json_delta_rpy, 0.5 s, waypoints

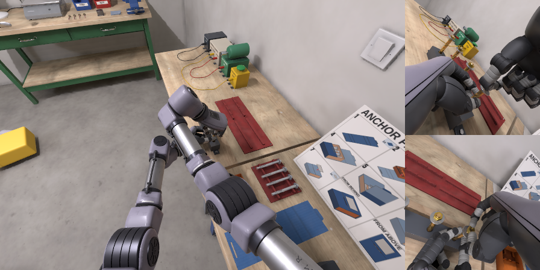R 653 -189 901, 0 -1 -100, -12 -99 1, 1, tips 15 34 108, 22 56 109, 5 45 63, -12 42 56, -28 40 51. L 661 -184 871, -24 -96 -16, -97 25 0, 5, tips 15 -37 124, 21 -56 125, 5 -57 126, -12 -43 56, -28 -40 51. Base. Head -16 52. Camera 233 -20 1457, 60 -17 -78, -27 -96 0

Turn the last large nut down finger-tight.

{"right": {"position": {"x": 0.0, "y": 0.5, "z": 0.2}, "rotation": {"roll": 0.1, "pitch": 0.0, "yaw": 0.2}, "grip": 0.06, "thumb": {"thumb_x": -0.3, "thumb_y": -4.6, "thumb_z": 0.9}, "index": {"index_x": 0.2, "index_y": 4.7, "index_z": 0.4}, "middle": {"middle_x": 0.0, "middle_y": 0.0, "middle_z": -0.1}, "ring": {"ring_x": 0.1, "ring_y": 0.0, "ring_z": -0.1}, "little": {"little_x": 0.3, "little_y": -0.3, "little_z": 0.7}}, "left": {"position": {"x": -0.2, "y": -0.6, "z": 0.0}, "rotation": {"roll": -0.1, "pitch": -0.2, "yaw": 0.0}, "grip": 0.00, "thumb": {"thumb_x": 2.1, "thumb_y": -19.3, "thumb_z": -7.7}, "index": {"index_x": -1.0, "index_y": 8.4, "index_z": -2.9}, "middle": {"middle_x": 0.0, "middle_y": 10.7, "middle_z": -5.0}, "ring": {"ring_x": 0.1, "ring_y": -0.1, "ring_z": 0.0}, "little": {"little_x": 0.2, "little_y": -0.1, "little_z": -0.1}}, "base": {"forward": -0.7, "left": 0.0, "turn_left": 0.0}}
